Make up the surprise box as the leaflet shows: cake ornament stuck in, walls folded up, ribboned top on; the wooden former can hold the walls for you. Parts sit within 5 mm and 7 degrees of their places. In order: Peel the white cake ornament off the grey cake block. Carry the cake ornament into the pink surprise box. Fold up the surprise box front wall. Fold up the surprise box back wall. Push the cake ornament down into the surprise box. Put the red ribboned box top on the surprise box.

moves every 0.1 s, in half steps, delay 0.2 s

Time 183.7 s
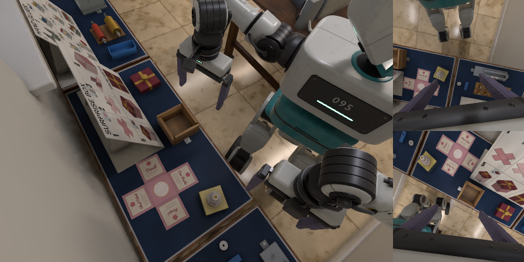C563 R509643347500600500420500560128e501594419 L553640266500600500580500441128e619603244

hold
E511503
E536510
E566519
E586524
E585524
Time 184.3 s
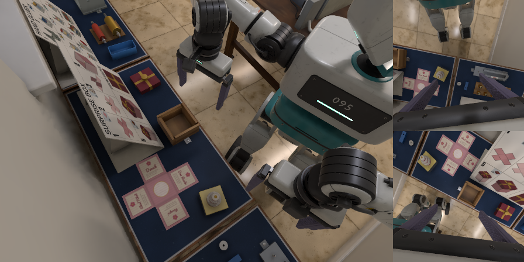C563 R509643347500600500420500560128e501594419 L553640266500600500580500441128e619603244

E563518
hold
hold
hold
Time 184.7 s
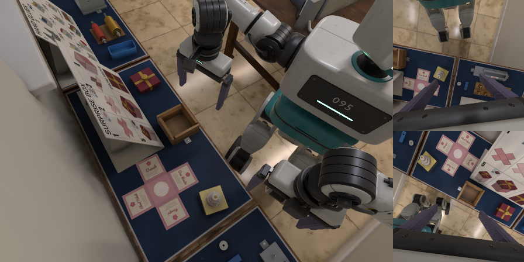C563 R509643347500600500420500560128e501594419 L553640266500600500580500441128e619603244

hold
hold
hold
L510500495
L523500486e527490486
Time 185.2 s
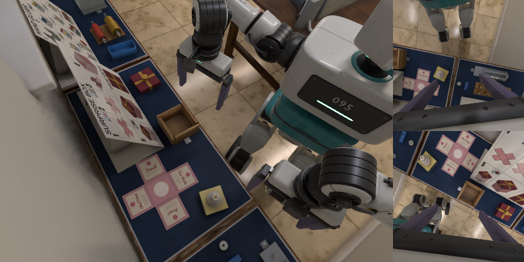C563 R509643347500600500420500560128e501594419 L553640266500600500580500441128e619603244

L537502478e546480479
L548504471e562474475
L558506465e574470475
L562508463e579470478
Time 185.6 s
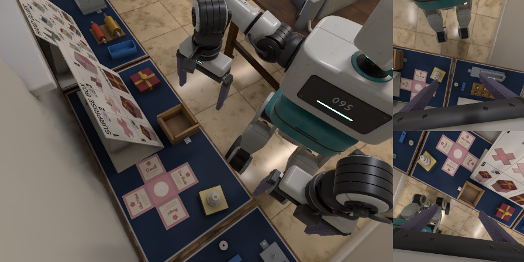C563 R509643347500600500420500560128e501594419 L561641262500600499580500440128e628599240

L561506465e576472483
L555504468e569474490
L541504475e550484495
L526504483
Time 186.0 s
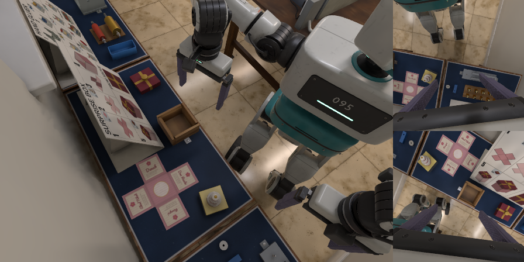C563 R509643347500600500420500560128e501594419 L574642254499600500580500441128e645593236

L514502492
hold
hold
hold
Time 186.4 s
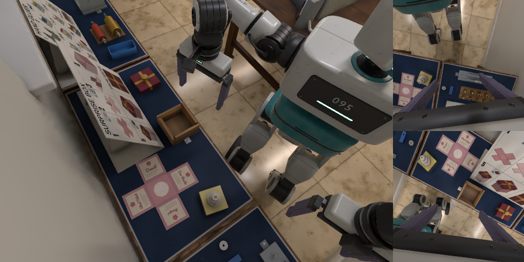C563 R509643347500600500420500560128e501594419 L577643252500600500580500440128e649593235

hold
R498502499498502499500
R496502500497506498500
R494504499496508495500e500512507
R492506498494510494500
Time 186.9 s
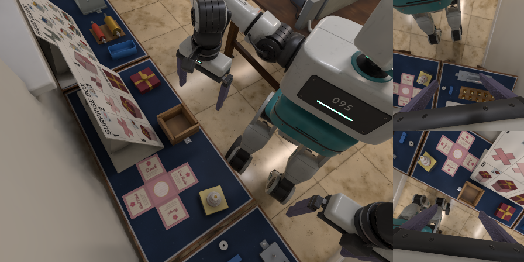C563 R509643346501600499421501561128e501595419 L577643252500600500580500441128e649593236

R489510495494514491500e497526512
R487514494490518489500e501530514
R487516490489520487500e498540515 L501500498
R487518487488520486500e496544507
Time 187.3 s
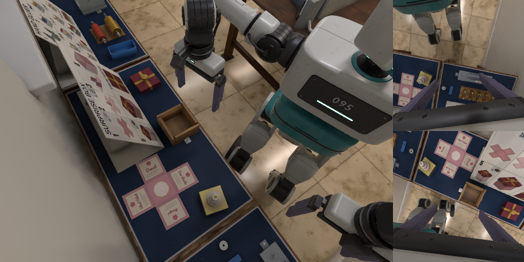C563 R506645346507600493428510569128e501600422 L577643252500600500580500441128e649593235

R487522483489520484500e493548503
R488524477490520482500e489556498
R493528470489518479500e485560493
R497530463489518479500e488562486 Le500500500
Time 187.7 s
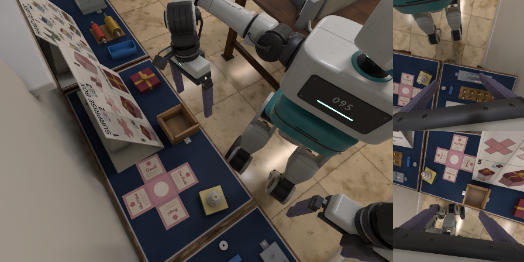C563 R504650342518597483442525577128e499612423 L577643252500600500580500441128e649593235

R502532454492516479500e483564478
R507532446492512479500e481560463
R514534438495510478500e480556455
R522534434498508480500e479552445
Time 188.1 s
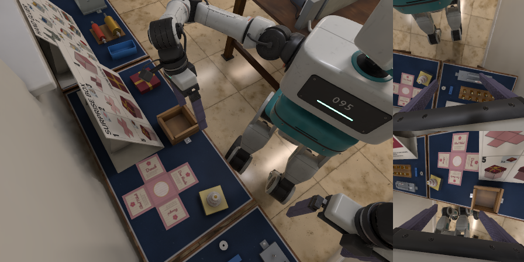C563 R504657332531591473456539581128e496625418 L577643252500600500580500441128e649593235

R526530427499504483500e478540435
R533526422502500485500e478532428
R539524421505498489500e479524422
R542522423506496494500e481512419
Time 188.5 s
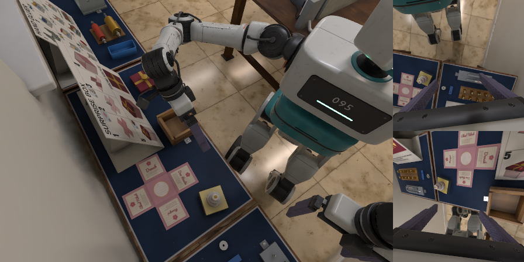C563 R510664316543586472465544583128e491635403 L577643252500600500580500441128e649593235

R546520425508496498500e484500418
R543518428510494503500e487490413
R542518434509494508500e492482413
R538516441511494513500e495470420
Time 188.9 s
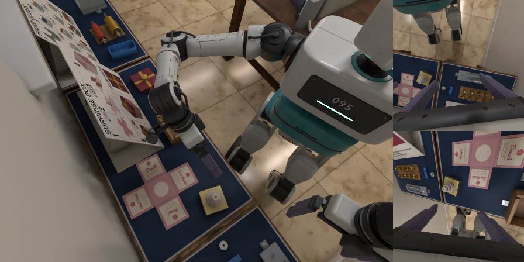C563 R520668300546587480462539584128e488636384 L577643252500600500580500441128e649593235

R532514447511494516500e498460422
R525514452512496519500e503458425
R518514459510498522500e507456434
R509510466509498524500e510452441
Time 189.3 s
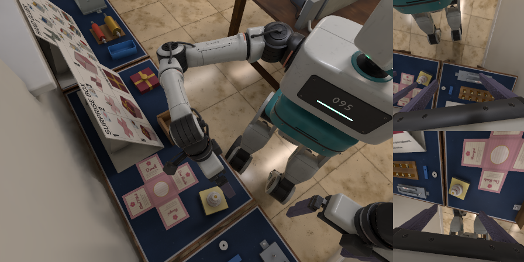C563 R526671289538592489456528585128e487630370 L578643252500600500580500441128e649593235

R501508471507500523500e509448450
R495506474506500525500e513450456 Le500502500
R490502478504500524500e515458460
R487500483504502521500e514460469
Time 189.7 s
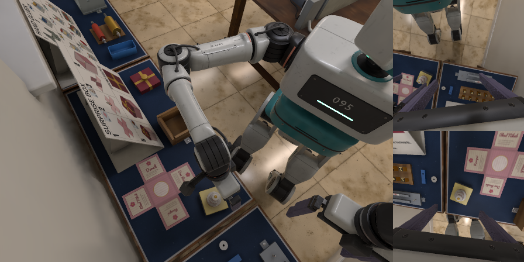C563 R528674281518598497451512586128e490617353 L577643252500600500580500441128e649593235

R485500486503502518500e514466473
R487500487502502515500e512472479
R489498491502500513500e510478483
R494498494500500507500e507482492
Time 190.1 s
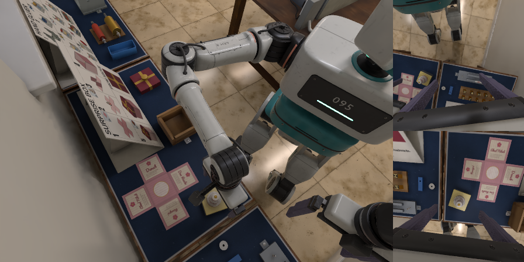C563 R525674278504600500451502587128e493610347 L577643252500600500580500441128e649593235

R497498498500500504500e503494495
R498500499e501500498
hold
hold
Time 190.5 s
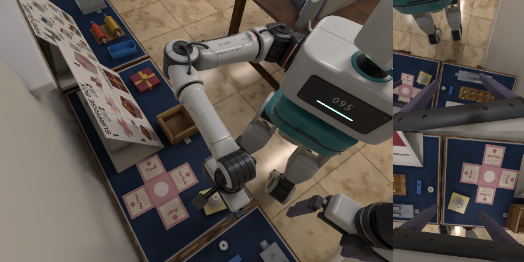C563 R524673277500600500451500587128e494608346 L577643252500600500580500441128e649593235

hold
R500504500500500500477
R500510500500500500460
R500520500500500500460
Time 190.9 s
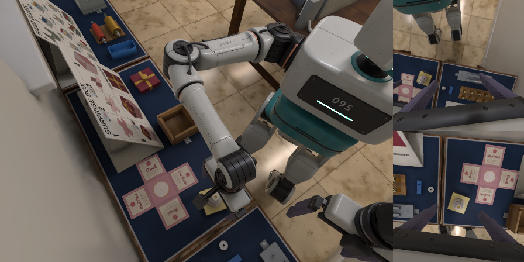C563 R524673277500600500451500587128e494608346 L577643252500600500580500441128e649593235

R500528500500500500460
R499534502500500500460
R501536503500500500460
R502538501500500500471
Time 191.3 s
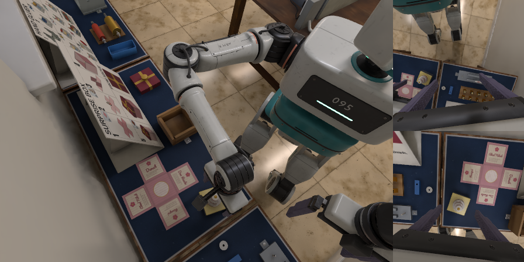C563 R524679277500600500451500587085e494610346 L577643252500600500580500441128e649593235

R502538501500500500486
R502536501
R502532501
R501522498
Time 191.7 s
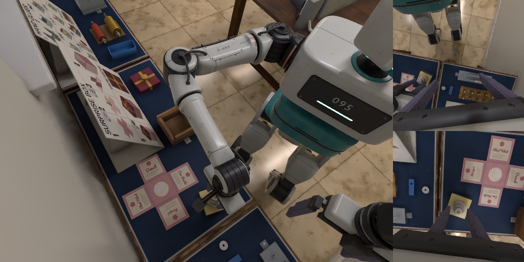C563 R524688277500600500451500587050e494614346 L577643252500600500580500441128e649593235

R501514498
hold
hold
R500500500500500500460
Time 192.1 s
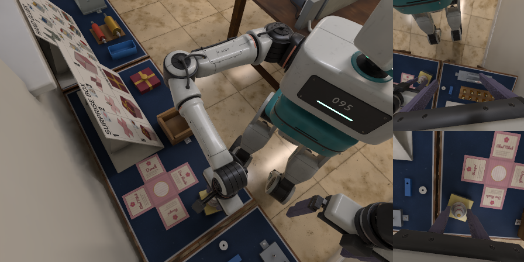C563 R524691277500600500451500587050e494616345 L577643252500600500580500441128e649593235

R500500500500500500460
R500500500500500500460
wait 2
R500500500500500500466
hold
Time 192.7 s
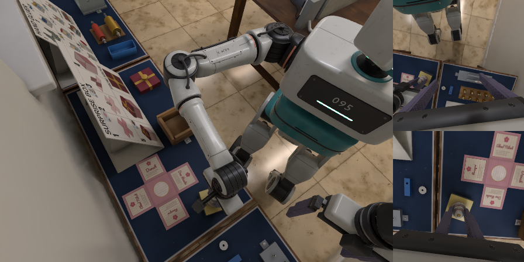C563 R524691277500600500451500587032e494616345 L577643252500600500580500441128e649593235

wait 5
R500494500
R500490500
R499482502
R496474502
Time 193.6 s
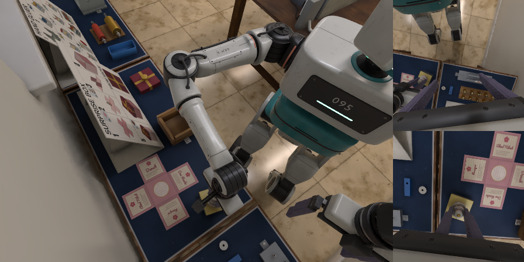C563 R524690277500600500451500587032e494616345 L577643252500600500580500441128e649593235

R486468503
R476468504
R461474507
R450480509
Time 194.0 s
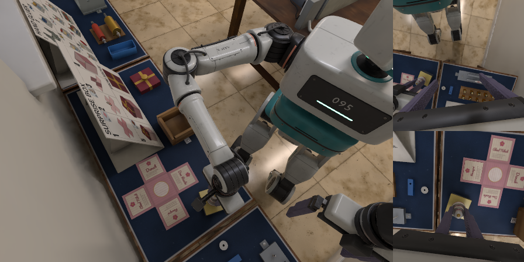C563 R522684278500600500451500587032e493613347 L577643252500600500580500441128e649593235

R442486511
R440492510
R436498513
R436504517e491498527
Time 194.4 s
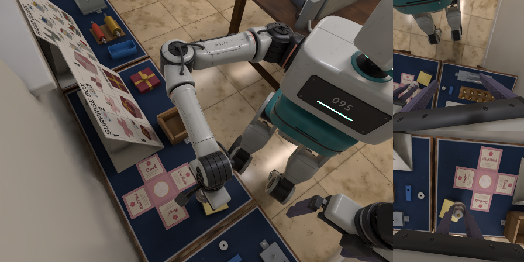C563 R511681280500600500451500587032e491612353 L577643252500600500580500441128e649593235

R434510516e492502525
R436512513e494502522
R442518511
R444518511
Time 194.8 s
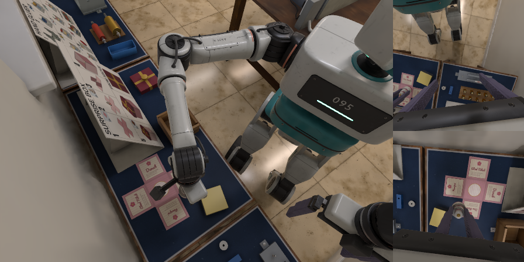C563 R497682283500600500451500587032e489613358 L577643252500600500580500441128e649593235

R447524510
R450528509
R459532510
R468532506
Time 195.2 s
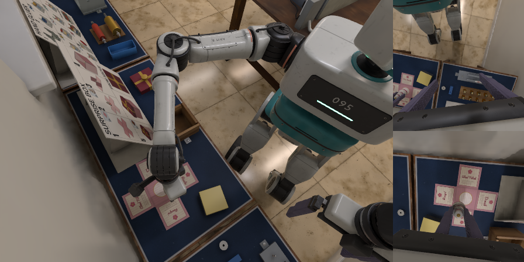C563 R485686285500600500451500587032e488615360 L577643252500600500580500441128e649593235

R479532504
R489528503
R496520502
R497512501
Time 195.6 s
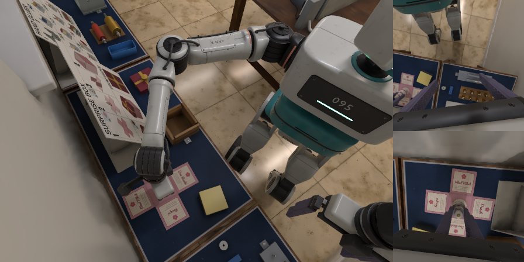C563 R479693287500600500451500587032e488618360 L577643252500600500580500441128e649593235

hold
R500502500
hold
hold
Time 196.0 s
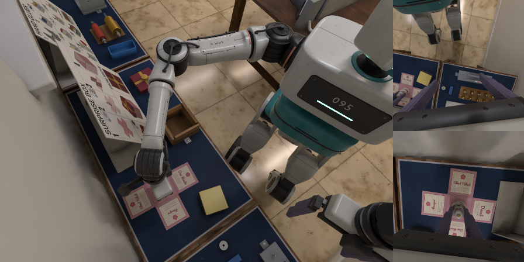C563 R478696287500600500451500587032e488619360 L577643252500600500580500441128e649593235

R502502501
R502506501
R500508500
R500510500
R500508500
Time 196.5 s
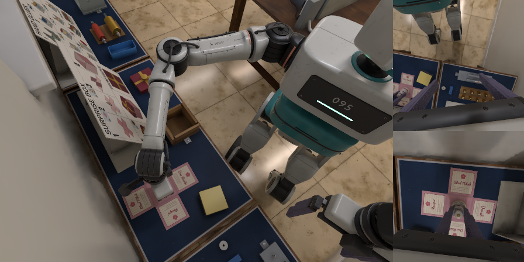C563 R478697287500600500451500587032e488619361 L577643252500600500580500441128e649593235

R499508502
hold
R500504500
R500506500
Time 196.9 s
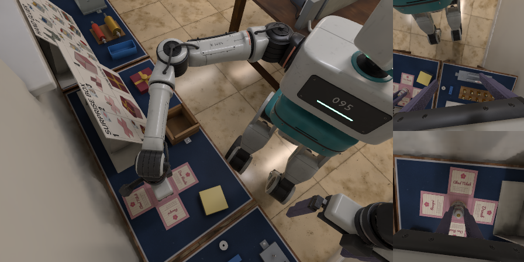C563 R478698287500600500451500587032e488620361 L578643252500600500580500441128e649593235

R500508500
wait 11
R500506500
R500502500
R500496500
R502490501
R503484499
R503482499
